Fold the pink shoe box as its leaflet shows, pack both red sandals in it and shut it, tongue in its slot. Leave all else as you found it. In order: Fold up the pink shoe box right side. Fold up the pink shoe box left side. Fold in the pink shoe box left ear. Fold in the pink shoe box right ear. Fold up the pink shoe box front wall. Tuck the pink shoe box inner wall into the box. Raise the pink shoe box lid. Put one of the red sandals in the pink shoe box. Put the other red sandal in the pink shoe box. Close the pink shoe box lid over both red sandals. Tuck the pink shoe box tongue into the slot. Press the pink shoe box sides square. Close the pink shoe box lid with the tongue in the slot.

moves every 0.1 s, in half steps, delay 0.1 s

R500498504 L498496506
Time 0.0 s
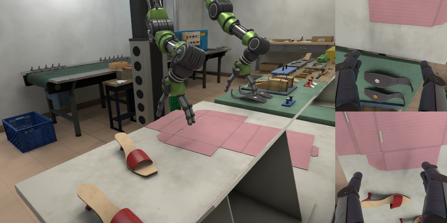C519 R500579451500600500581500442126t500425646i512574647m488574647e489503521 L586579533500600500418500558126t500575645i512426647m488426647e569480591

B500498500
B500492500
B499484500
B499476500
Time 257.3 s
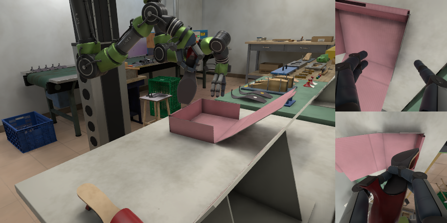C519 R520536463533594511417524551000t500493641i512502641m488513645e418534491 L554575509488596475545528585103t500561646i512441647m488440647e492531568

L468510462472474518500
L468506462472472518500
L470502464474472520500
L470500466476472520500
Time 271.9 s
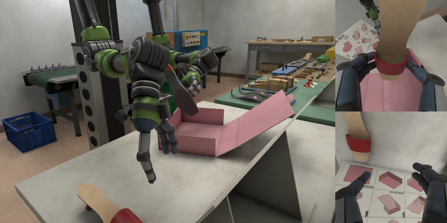C519 R491570361520598496535497594092t500445645i512555647m488554647e439520453 L510561455472533410428555542059t500538644i512461647m488463646e487532568

hold
R502498502
L500498504
hold
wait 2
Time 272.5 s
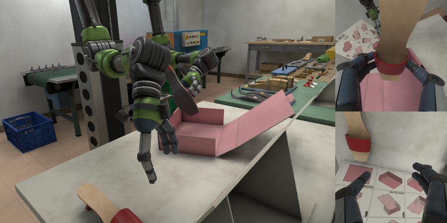C519 R492570361520598496535497594092t500445645i512555647m488554647e439520453 L510561455472533410428555542059t500538644i512461647m488463646e487532568

R476504474500512502500 L498500498498506490500
R452512446500524504500 L494504492494512480500
R430520428500534506500 L492504488492518472500
R424526428500534508500 L488504488492520470500
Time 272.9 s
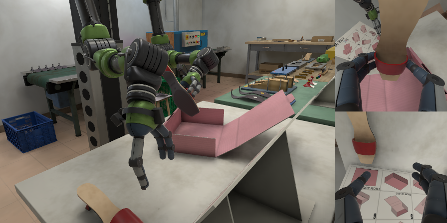C519 R487572356518598494542497590092t500445645i512555647m488554647e439519450 L510561454471533410434560544059t500538644i512461647m488463646e488532567

R424526434500534508500 L488504488494520470500
R428522442500532508500 L488506490494520470500
R448512462498522506500 L490506490494520470500t500465490i500530492
R472504482498512504500 L490506492494522472500
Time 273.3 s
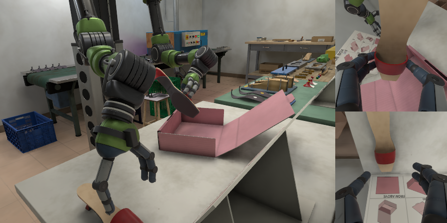C519 R474577344513599492560499580092t500445645i512555647m488554647e439513441 L508562452467536413451573548059t500538644i512461647m488463646e488531565

L490504492494522472500
L490504492496522472500
R500496504500500500500 L490504492496522472500
L490504492496522472500
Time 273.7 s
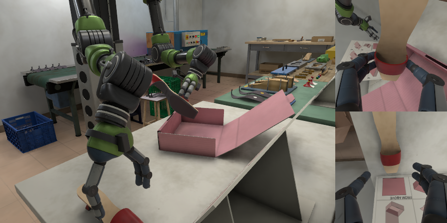C519 R472577342511599491562500578092t500445645i512555647m488554647e439512439 L506564450461539416471581551059t500538645i512461647m488463646e489531563

L490504494496522472500
L490504494496522472500
L492504496496522472500
L494504496496524474500
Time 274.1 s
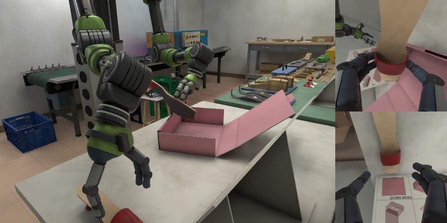C519 R472577342511599491562500579092t500445645i512555647m488554647e439512439 L505565448457545421494586551059t500538645i512461647m488463646e489530560

L492504498498524474500
L492504498498524474500
L492502500498524472500
L494502498498524474500
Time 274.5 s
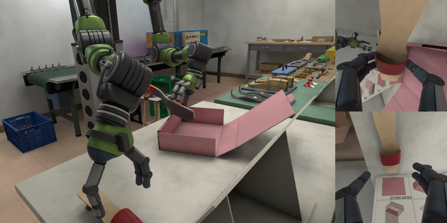C519 R472577342511599491562500579092t500445645i512555647m488554647e439512439 L503566448454550426513586550059t500538645i512461647m488463646e489529558

L496502500500524474500
L496502500500524474500
L496502500500524474500
L496502500500526474500
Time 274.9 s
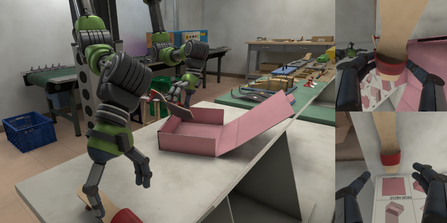C519 R472577342511599491562500579092t500445645i512555647m488554647e439512439 L503567447452558434536582546059t500538645i512461647m488463646e489529555

L498502500502526474500
L500502500502526474500
L500502498502524474500
L500502498502522476500
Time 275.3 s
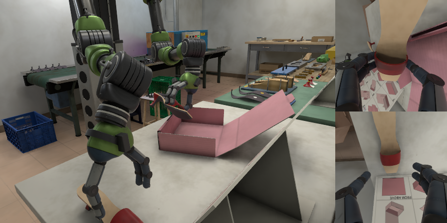C519 R472577342511599491562500579092t500445645i512555647m488554647e439512439 L502568447452566442554574539059t500538645i512461647m488463646e488528553

L500502500502516482500
hold
hold
hold
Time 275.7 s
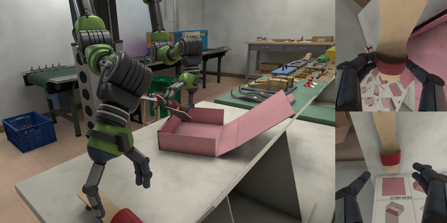C519 R472577342511599491562500579092t500445645i512555647m488554647e439512439 L503569447453570446563569536059t500538645i512461647m488463646e488528551

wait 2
L502496502504508492500
L506496502506514484500
L508496502508520478500
L508500502510522476500
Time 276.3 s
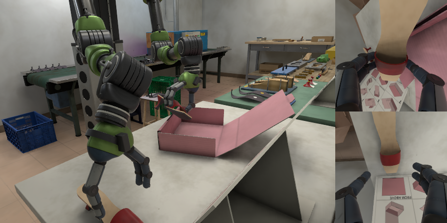C519 R472577342511599491562500579092t500445645i512555647m488554647e439512439 L503569447454573449566566535059t500538645i512461647m488463646e488527550

L508500502510522476500
L510498502510522476500
L510496504510522476500
L508498504510522476500
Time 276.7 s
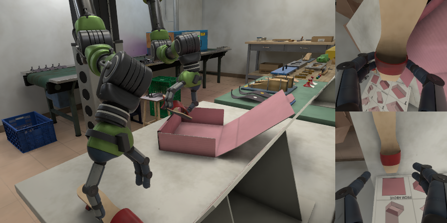C519 R472577342511599491562500579092t500445645i512555647m488554647e439512439 L505569447459581459579554529059t500538645i512461647m488463646e488526547

L508498504510522476500
L508498502508522476500
L510498502508522476500
L510500504510522476500
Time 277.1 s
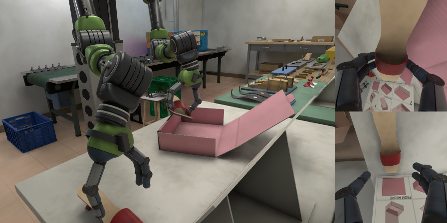C519 R472577342511599491562500579092t500445645i512555647m488554647e439512439 L507569447467589469590539519059t500538645i512461647m488463646e487524544

L510500504510522476500
L508498504510522476500
L506498502508522476500
L506496502508522476500
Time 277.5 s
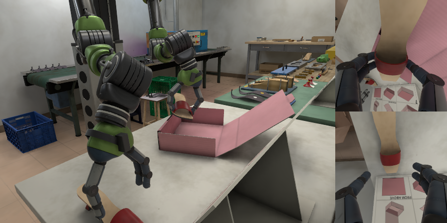C519 R472577342511599491562500579092t500445645i512555647m488554647e439512439 L509570447477595479596525508059t500538645i512461647m488463646e485524542

L504496502508522476500
L504496502510522474500
L506498502510522474500
L508500504510522476500
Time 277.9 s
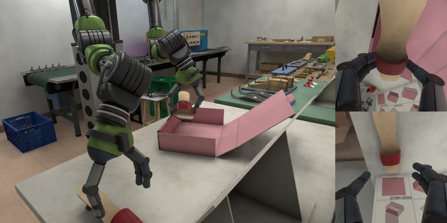C519 R472577342511599491562500579092t500445645i512555647m488554647e439512439 L510570447487598485599513498059t500538645i512461647m488463646e484523541

L510500504510522476500
L510500504508520478500
L506498502506514484500
hold
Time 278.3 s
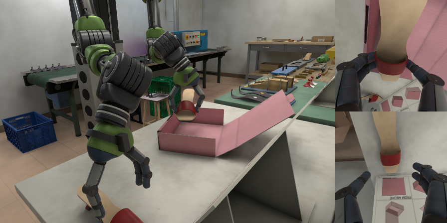C519 R472577342511599491562500579092t500445645i512555647m488554647e439512439 L512570448500600492599499485059t500538645i512461647m488463646e482523540

hold
hold
L500514506
L500530506500500502500
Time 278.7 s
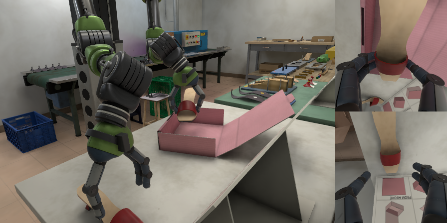C519 R472577342511599491562500579092t500445645i512555647m488554647e439512439 L512570448503600493598496482059t500538645i512461647m488463646e482523540

L502544506500498504500
L504546502500498506500
L506546502500498506500
L504544502502498506500
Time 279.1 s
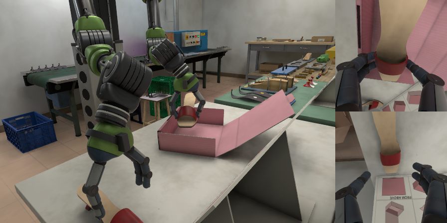C519 R472577342511599491562500579092t500445645i512555647m488554647e439512439 L512577448501600493598498483059t500538645i512461647m488463646e482523541

L502542502
L500542502
L498544504
L496546504
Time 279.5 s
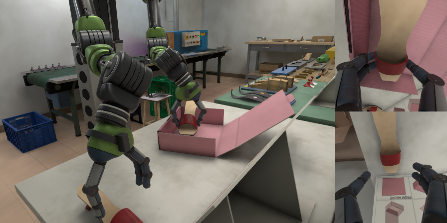C519 R472577342511599491562500579092t500445645i512555647m488554647e439512439 L513584448498600494599501484059t500538645i512461647m488463646e483523539

L498548506
L500546506
L502534504
L500522502
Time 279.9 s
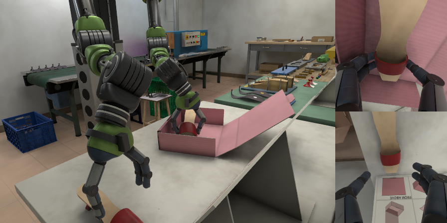C519 R472577342511599491562500579092t500445645i512555647m488554647e439512439 L513593448498600494599501484059t500538645i512461647m488463646e483522539

L500512502
L500510504
L500508504
L500510504
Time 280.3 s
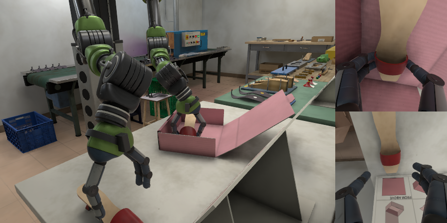C519 R472577342511599491562500579092t500445645i512555647m488554647e439512439 L513597448498600494599501484059t500538645i512461647m488463646e483522538

hold
L498506502500500500500
hold
hold
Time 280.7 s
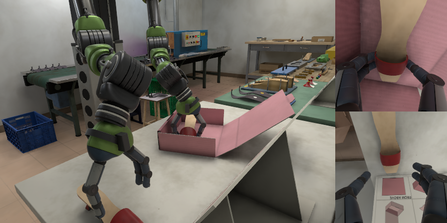C519 R472577343511599491562500579092t500445645i512555647m488554647e439512439 L513597448498600494599501484059t500538645i512461646m488463646e484522538

Lt500482497i500516497m500516497
L500504504t500501500i500501500m500501500
Lt500501500i500499500m500499500
R500498502 Lt500502500i500497500m500498500
Lt500503500i500497500m500497500
Lt500508500i500492500m500492500
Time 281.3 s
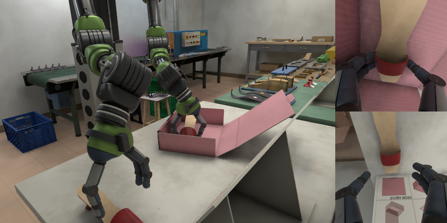C519 R472577342511599491562500579092t500445645i512555647m488554647e439512439 L513598448498600494599501484064t500541645i512459646m488460646e483522538

Lt500509500i500492500m500491500
Lt500506501m500494501
Lt500502501i500499500
hold
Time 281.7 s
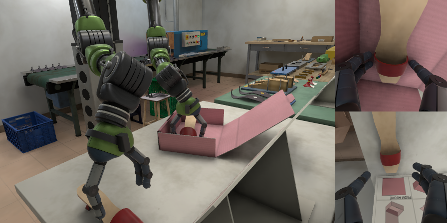C519 R472577342511599491562500579092t500445645i512555647m488554647e439512439 L513598448498600494599501484080t500549646i512452647m488452647e483522538

Lt500499500m500501500
Li500501500
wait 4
L498480502
L498464502
L500450502
L500448504
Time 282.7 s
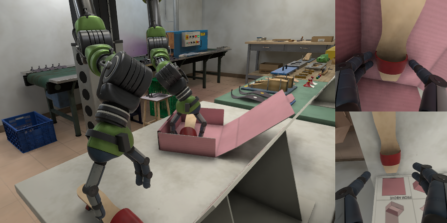C519 R472577342511599491562500579092t500445645i512555647m488554647e439512439 L513594448498600494599501484079t500548645i512452647m488453647e483522539

L502448504
L500448502
L500448502
L500448502
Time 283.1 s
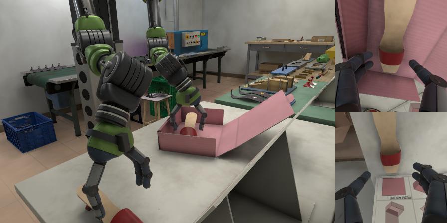C519 R472577342511599491562500579092t500445645i512555647m488554647e439512439 L513586448498600494599501484079t500548645i512452647m488453647e483523540

L502448504
L504446504
L502446504
L502450504
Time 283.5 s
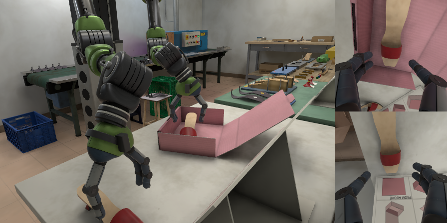C519 R472577342511599491562500579092t500445645i512555647m488554647e439512439 L513578448498600494599501484079t500548645i512452647m488453647e483523540

L500466504
hold
hold
hold
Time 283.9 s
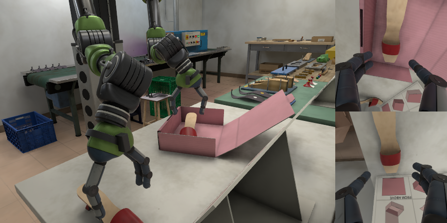C519 R472577342511599491562500579092t500445645i512555647m488554647e439512439 L514572448498600494599501484079t500548645i512452647m488453647e483523540

hold
L530490528492490508500t500506500i500495500m500494500
L560482554484478514500
L580478578478470520500
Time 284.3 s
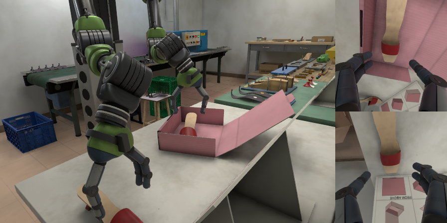C519 R472577342511599491562500579092t500445645i512555647m488554647e439512439 L516571450497600492599502486084t500551646i512450647m488450647e484523541

L582478582478468520500m500498500
L574480582478468520500
L566482578478468520500
L554482576478468522500
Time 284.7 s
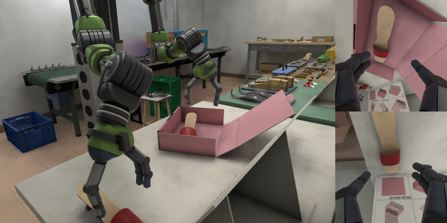C519 R473577343511599491562500579092t500445645i512555647m488554647e439512439 L530567465487596475599515506090t500554645i512447647m488447647e488529556

L548480574476468522500
L544478570476468522500
L542478566476468522500
L538480558476470522500
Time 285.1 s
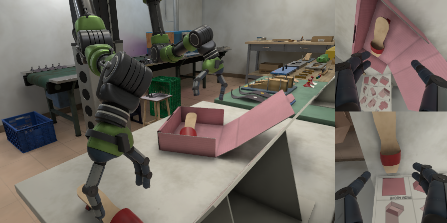C519 R472577342511599491562500579092t500445645i512555647m488554647e439512439 L538564476481589459593530521090t500554645i512447647m488447647e488531566

L534482552476470522500
L532482546476472524500
L530480540476472524500
L530478534476472524500
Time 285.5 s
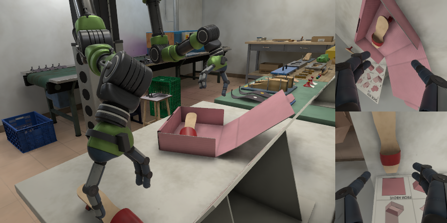C519 R472577342511599491562500579092t500445645i512555647m488554647e439512439 L543561483478580445585544530090t500554645i512447647m488447647e487532571

L528476528474472524500
L530474520474474524500
L532474514474474524500
L536478508474474524500
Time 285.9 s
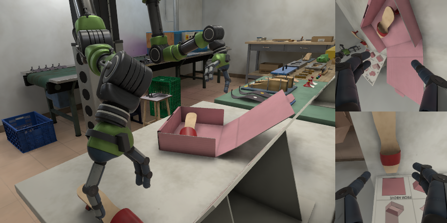C519 R472577342511599491562500579092t500445645i512555647m488554647e439512439 L549556487477566428570562535090t500554645i512447647m488447647e486533575

L542482502474474524500
L548490498472474524500
L554496496474472524500
L558502494474470524500
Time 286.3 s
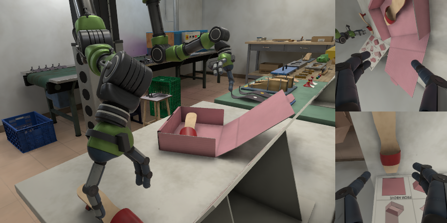C519 R472577342511599491562500579092t500445645i512555647m488554647e439512439 L556554486480553417557575534090t500554645i512447647m488447647e488533575

L562504492474470522500
L564508490474470522500
L564510490476470522500
L566512490478470524500
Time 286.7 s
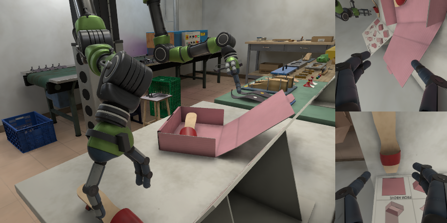C519 R472577342511599491562500579092t500445645i512555647m488554647e439512439 L567554484489537408540587530090t500554645i512447647m488447647e491532574

L568514492478470524500
L570518494478468524500
L572520496478468524500
L572522498480468524500
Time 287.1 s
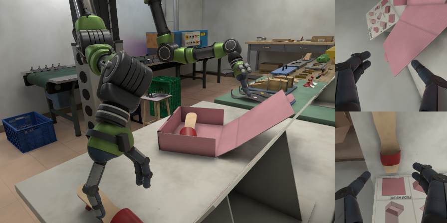C519 R472577342511599491562500579092t500445645i512555647m488554647e439512439 L579557482502524403522595524090t500554645i512447647m488447647e496531573

L574520500480468524500
L574522504482468524500
L570520508482470522500
L550514508488478516500
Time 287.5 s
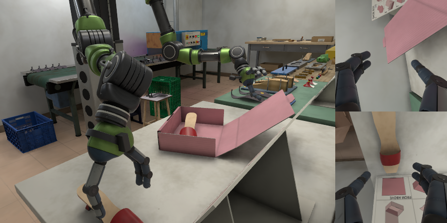C519 R472577342511599491562500579092t500445645i512555647m488554647e439512439 L592560482518514403504599515090t500554645i512447647m488447647e502529571

hold
hold
hold
hold
L498500502
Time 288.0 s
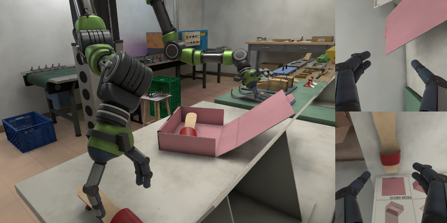C519 R472577342511599491562500579092t500445645i512555647m488554647e439512439 L597562483524511404498599511090t500554645i512447647m488447647e505528570

R500502502 L498504502
R500516502e502514498 L500518502e504516498
R498534502e502534498 L500534502e504534498
R498550504e502550498 L500550502e504550498
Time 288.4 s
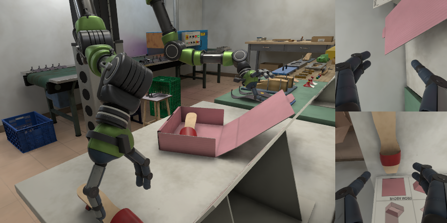C519 R473579342511599491562500579092t500445645i512555647m488554647e439512439 L597564483524511404498599511090t500554645i512447647m488447647e505529570

R498554502e502552498 L498556502e502554498
R500550502e502552498 L498552502e502552498
R500536502e502542498 L498538502e502544498
hold
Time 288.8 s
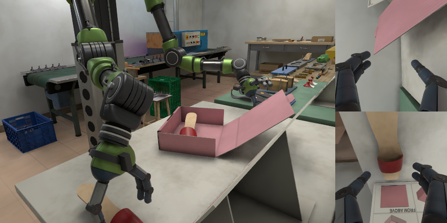C519 R472588342511599491562500579092t500445645i512555647m488554647e439521439 L597573482524511404498599511090t500554645i512447647m488447647e506537570

hold
hold
hold
hold
